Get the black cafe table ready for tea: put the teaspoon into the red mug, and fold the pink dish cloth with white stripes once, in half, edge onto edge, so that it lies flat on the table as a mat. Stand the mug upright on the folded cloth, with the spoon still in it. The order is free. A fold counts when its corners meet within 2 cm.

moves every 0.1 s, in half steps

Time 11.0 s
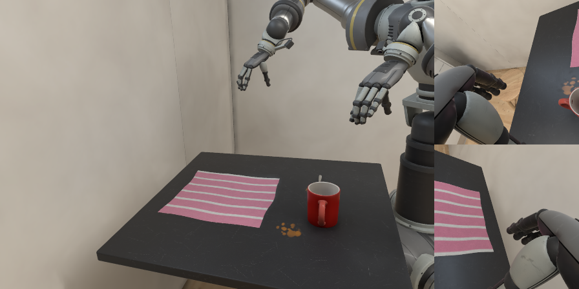C520 R530547538500600500410500457080t513490603i518589604m503590605r489590602l476588586e593470607 L580547428500600500590500543081t513510603i518411604m503411605r489410602l476412586e638544381

hold
Lm500501500
Li498500500m500516499r500509501l500502501
Li497500500m500537488r500536496l502520506
Li496500500m501548468r502554473l505545497
Li497500500m502537463r502546457l506552474
Li498500500m502517472r502523461l504535460
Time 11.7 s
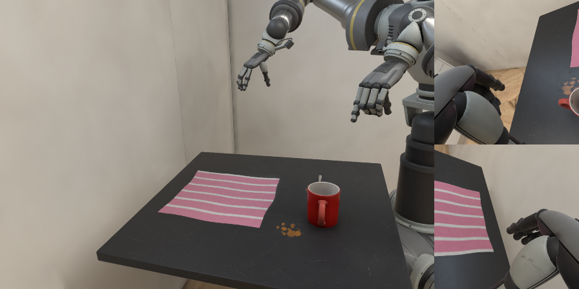C520 R530547538500600500410500457080t513490603i518589604m503590605r489590602l476588586e593470607 L580547428500600500590500543063t513510603i514411604m504459578r491463580l480455584e639544381

Lr501504479
Lm500502494
Lm500500496r500500498
Rm500499500 Lr500499497l500500498
Ri498500500m500484499r500491501l500498501
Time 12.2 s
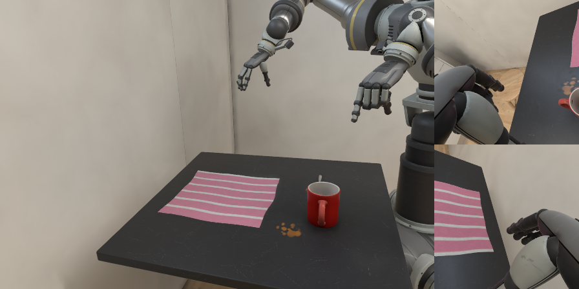C520 R530547538500600500410500457080t513490603i518589604m503589605r489590602l476588586e593470607 L580547428500600500590500543061t513511603i513411604m505463563r492467558l482467551e638544381

Ri496500500m500463488r500464495l502480506
Ri496500500m501452468r502446473l505455497 Lr500500499
Ri497500500m502463463r502455456l506448474
Rm502483472l504465460
hold
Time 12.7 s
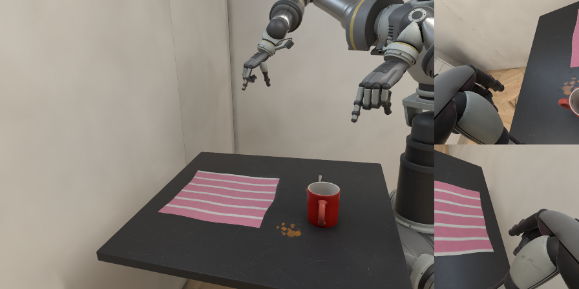C520 R530547538500600500410500457061t513490603i513589604m505537570r491533564l482533566e593470607 L580547428500600500590500543061t513511603i513411604m505463563r492466556l482468550e638544381

Rm500498494l500499486
Rm500500496r500501495l500501495
R496506500500502500500t500503501i500497501 L496504508500502500500t500496501i500503501e498496498
R488514499500506500500t500507501i500493501 L491512518500506500500t500493501i500507501e492488496
R476526497500510500500t500510501i500490501m500500499 L480526537500510500500t500490501i500510501e480482497
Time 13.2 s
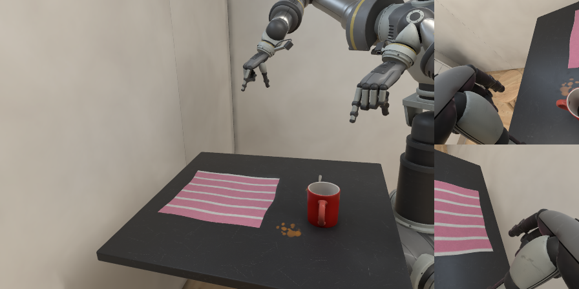C520 R529548538500600500409500459057t513492604i513586605m505537563r491534556l482533550e591472607 L579548430500600500591500541056t513507604i513414605m505463563r492466556l482468550e638543380

R468536496500514500500t500511500i500490500 L467542558500516500500t500489500i500511500e466478504
R460544496500518500500t500511500i500490500 L460550572500520500500t500489500i500510500e455490516
R454550494500520500500t500511500i500490500 L460554578500522500500t500489500i500510500e452514532
R454550494500520500500t500511500i500489500e471658512 L466550572500522500500t500489500i500511500
R462542500500518502500t500512500i500489500e492698508 L471540558502518500500t500488500i500511500e470524534
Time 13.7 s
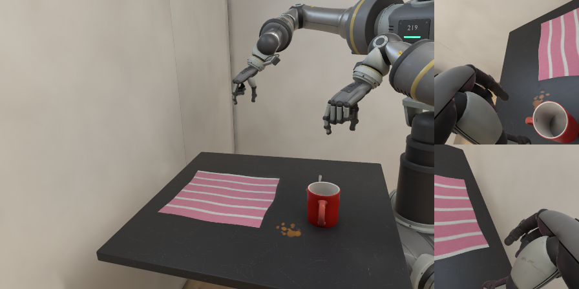C520 R518560537500600500403501474031t513509604i513569605m505537562r491534555l482533550e581499609 L569561447500600499597500524031t513491604i513431605m505463563r492466556l482468550e626544386

R468534498500516502500t500501500i500498500e501692488 L474532547502514500500t500496500i500505500m500500499
R472534501500516500500t500511499i500489499m500500499r500500499l501500499e499642472 L476530549500514502500t501483497i501516497m500500498r500500498l500499498
R462546494500518500500t500498500i500499500m500499500r500499500l501500500 L471544562500518502500t500502500i500501500m500501500r500500499l501500500
R450558493502522500500t500502500i500496500m500500501 L460554572500520500500t499500500i499501500r500500501
R446558493500524500500t500501500m500500501r500500501 L458556578500522500500t499500501i499499501m500500501r500500501l500500501
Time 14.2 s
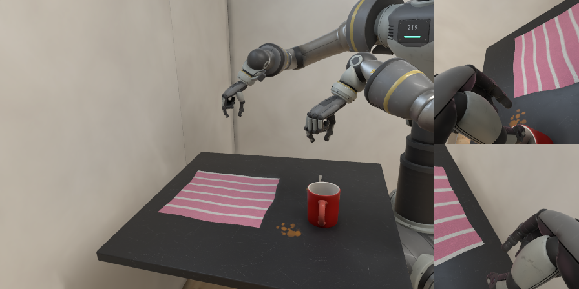C520 R508572536501600500400501491020t513516604i513561605m505536562r491533555l482533550e579536602 L561572463500600500600500509017t513482604i513441605m505464562r492466555l482467550e618550396

R448556495500524502500t501514497i501487497m500500499r500500499l500500499 L458552580500524500500t501483496i501515496m500500498r500500499l500500499
R450558493500524502500t500501500i499500500m500500499r500501500l500500501 L460554578502524500500t500499500i500499500m500499500r500500499l499500500e467516552
R448560493500524500500t500504500i500497500l500500501 L458556578502522500500i500496501r499500500l500500501e467514554
R448558495500524500500t499495501i499506501m500500501l500500501 L458556578500522502500m500500501r500500501l500500501e469514558
R448558495500524502500i500503501 L460554580500522502500e471512562
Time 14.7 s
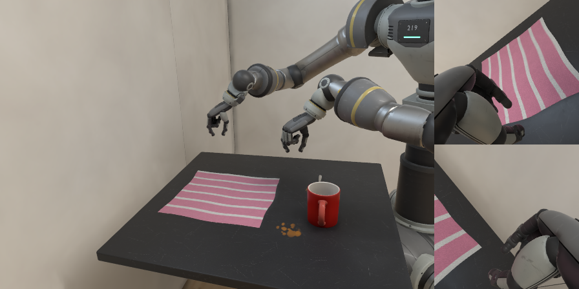C520 R493587535501600500401501514013t513521604i513557605m505536562r492534556l482533550e573551587 L549587484500600499599499488016t512480604i513441605m505463562r491466555l482467550e609554411

R450556495500524502500 L460554580502524500500
R452554494500522500500 L458554578502524500500
R456550496500520500500 L460554576500522502500
R462542496500518502500 L464548570500520502500
R472532497500514502500 L473536551500514500500
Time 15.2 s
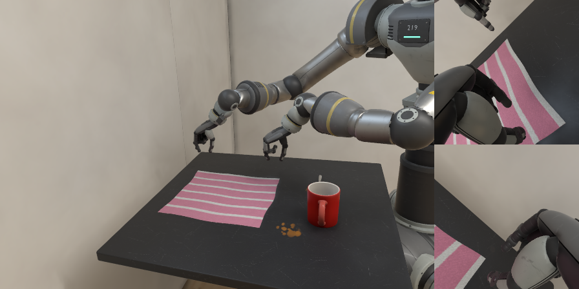C520 R481601533500600499406500533017t512519604i513560606m505536563r492534556l482533550e568558572 L539601505500600499594500467017t512482604i513440605m505464562r492466556l482467550e602557430

R480522499502510500500 L484522533502508500500
R490510499 L493510514
L498504504500502500500
hold
hold
